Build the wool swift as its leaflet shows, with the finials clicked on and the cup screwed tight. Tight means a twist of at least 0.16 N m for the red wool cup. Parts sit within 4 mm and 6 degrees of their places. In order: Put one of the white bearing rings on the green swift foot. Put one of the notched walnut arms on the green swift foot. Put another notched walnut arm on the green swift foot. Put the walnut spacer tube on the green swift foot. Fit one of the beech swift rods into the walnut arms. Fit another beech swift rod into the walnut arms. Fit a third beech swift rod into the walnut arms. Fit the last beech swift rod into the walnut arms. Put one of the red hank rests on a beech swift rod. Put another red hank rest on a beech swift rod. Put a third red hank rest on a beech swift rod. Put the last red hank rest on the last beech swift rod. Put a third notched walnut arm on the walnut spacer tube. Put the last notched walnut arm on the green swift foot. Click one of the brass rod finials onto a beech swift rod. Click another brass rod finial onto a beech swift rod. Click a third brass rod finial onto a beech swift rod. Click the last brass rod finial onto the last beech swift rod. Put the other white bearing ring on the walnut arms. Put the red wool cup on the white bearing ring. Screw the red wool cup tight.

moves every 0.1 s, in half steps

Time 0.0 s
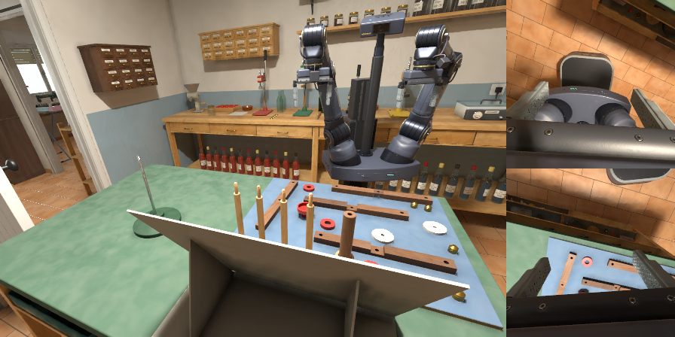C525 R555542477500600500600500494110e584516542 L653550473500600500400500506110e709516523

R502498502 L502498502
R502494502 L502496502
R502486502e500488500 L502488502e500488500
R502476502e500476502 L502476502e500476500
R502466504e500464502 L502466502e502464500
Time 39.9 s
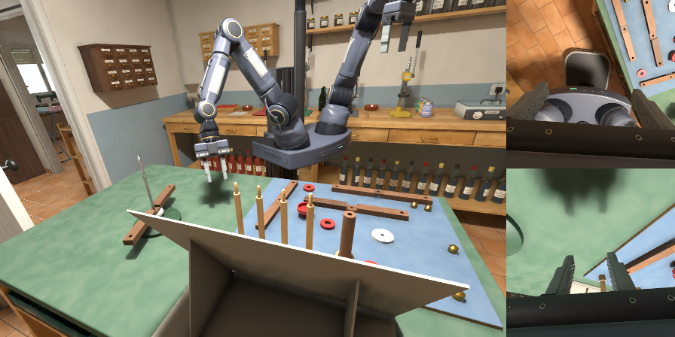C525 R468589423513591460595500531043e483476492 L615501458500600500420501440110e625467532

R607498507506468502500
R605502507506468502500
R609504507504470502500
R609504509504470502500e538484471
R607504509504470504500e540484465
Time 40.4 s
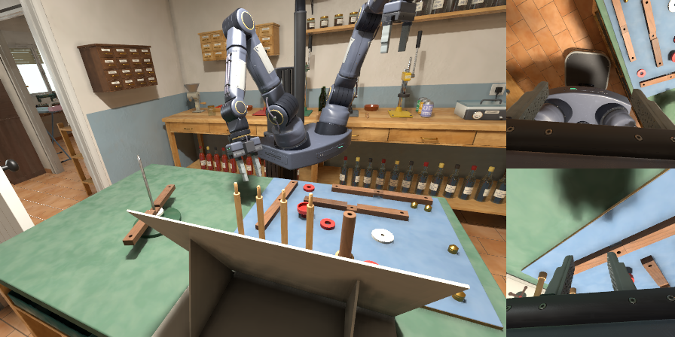C525 R498590424521593470582500557043e493471486 L615501458500600500420501440110e625467532

R605504505504470504500e538488463
R607504505504468504500
R605506505504470504500
R605506505504470504500
R605504505502470504500e591490454
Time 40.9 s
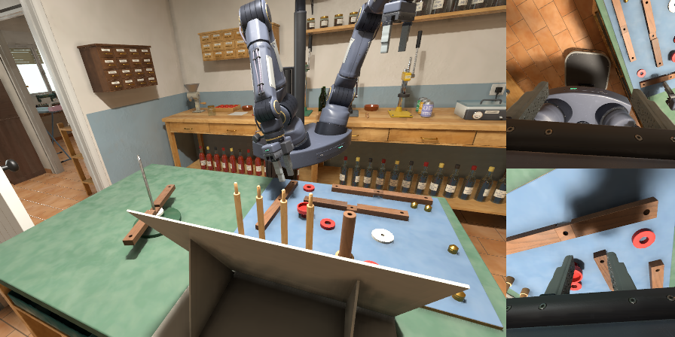C525 R527592425523595481562500578043e509467473 L615501458500600500420500440110e625467532

R607504507502470504500
R605502507502472502500
R602504503502478502500
R606506501500484502500
R608508501500492500500
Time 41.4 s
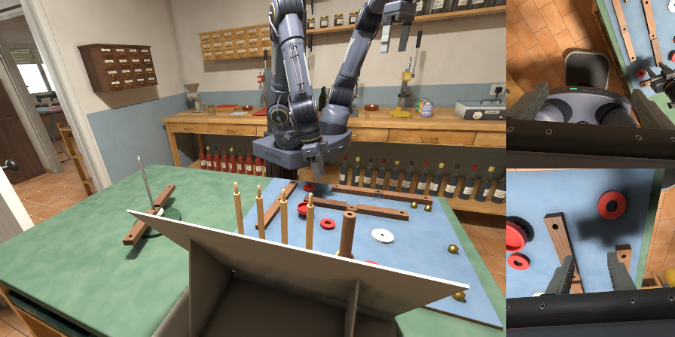C525 R553594426523597489543500590043e532467465 L615501458500600500420500440110e625467532

R608508501500496498500
R604508499e582516498
R600508497
R594512500
R578514501
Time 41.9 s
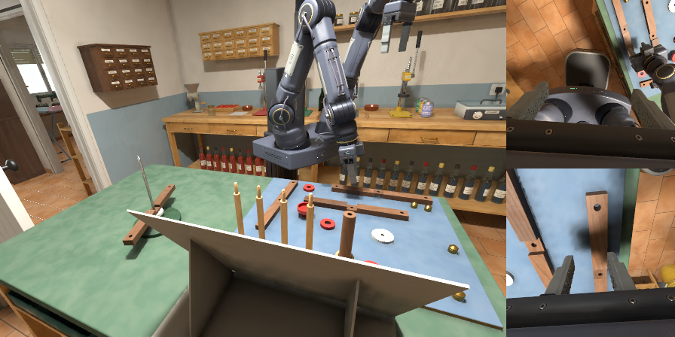C525 R581598425523597490541500591043e555472464 L616501458500600500420500440110e625467532

R556518498
R532518498
R514512499
hold
hold
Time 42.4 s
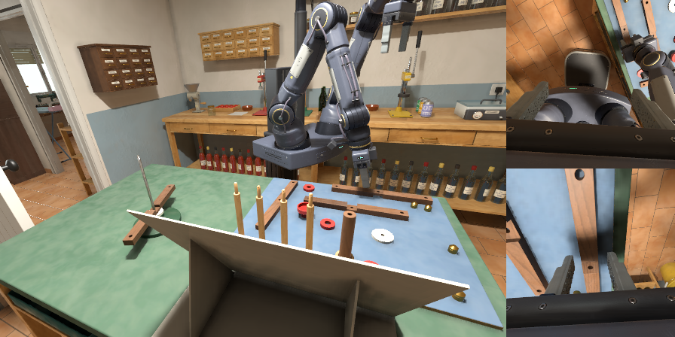C525 R592602425523597490541500591043e562475462 L616501458500600500420500440110e625467532

hold
hold
hold
R498498500
R496498500
hold
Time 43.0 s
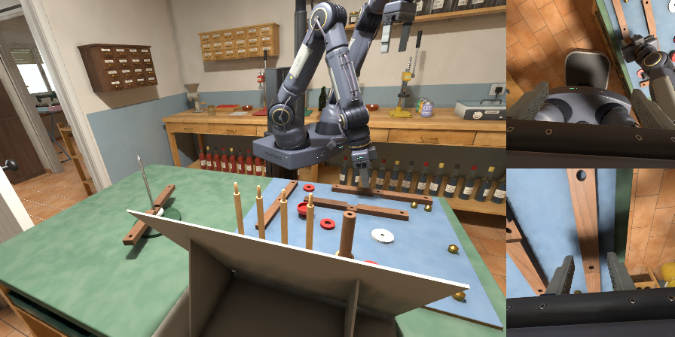C525 R592602425524597490541500591043e561475462 L616501458500600500420500440110e625467532

hold
hold
R504518500
R508538495
R510542495
R508534497
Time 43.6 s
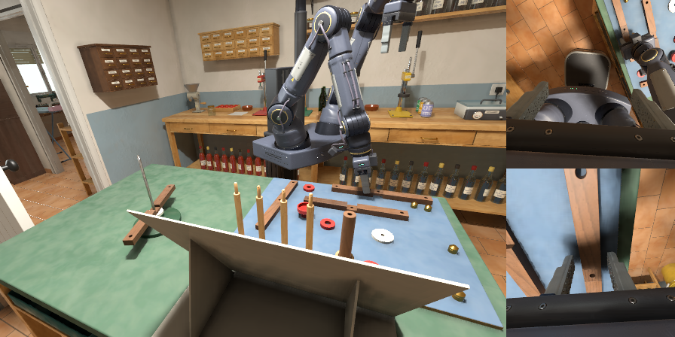C525 R593608424523597490541500591043e563479455 L616501458500600500420500440110e625467532

R504518500
R500504502
hold
R498500502500502500460
R498500500500502500460
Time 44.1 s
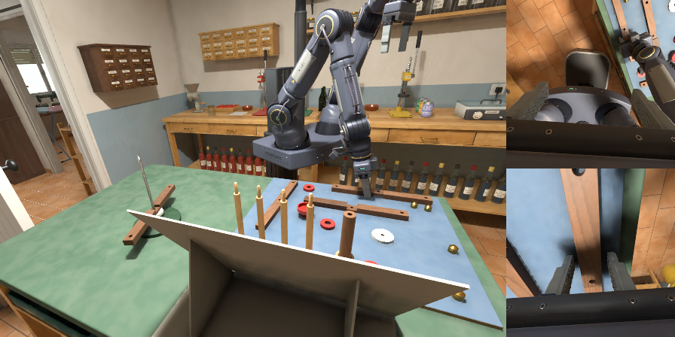C525 R594611424524597490541500591043e563481452 L616501458500600500420500440110e625467532

R500500500500500500460
hold
hold
R498498502500500500470
hold
hold
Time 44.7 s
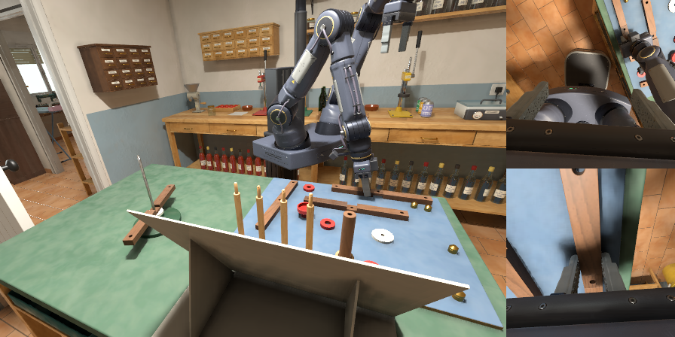C525 R594611423523597490541500591027e564481452 L616501458500600500420500440110e625467532

hold
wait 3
R500480502
R498458502
R488438501500502500500e492466563
R474422498500506500500e479458572
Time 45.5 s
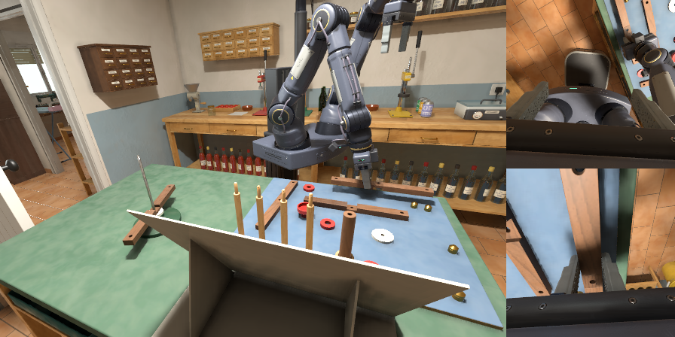C525 R592601423523597490542500591027e563476460 L616501458500600500420500440110e625467532

R454416495500514500500e463456575
R437416492498524500500e455460575
R425422489498538500500e457468573
R417430486500548500500e467476570
R409440486500554500500e480486565
